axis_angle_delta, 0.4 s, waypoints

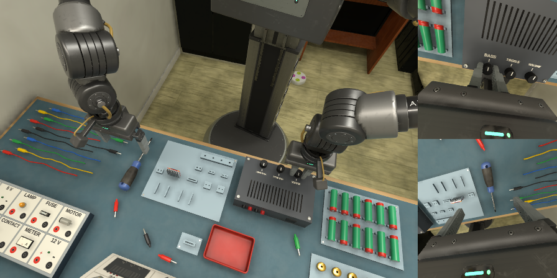R 607 -171 161, 0 0 -100, 20 -98 0, 110. L 412 274 79, 0 0 -100, 20 -98 0, 21. Base. Camera 777 200 719, -45 -28 -85, -50 86 -2

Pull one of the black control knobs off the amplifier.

right position: 0.0 0.0 0.0
left position: 0.1 -0.1 1.1; rotation: 0.10 -0.99 0.14 0.1; gripper: 0.0
base: 0.0 0.0 0.0
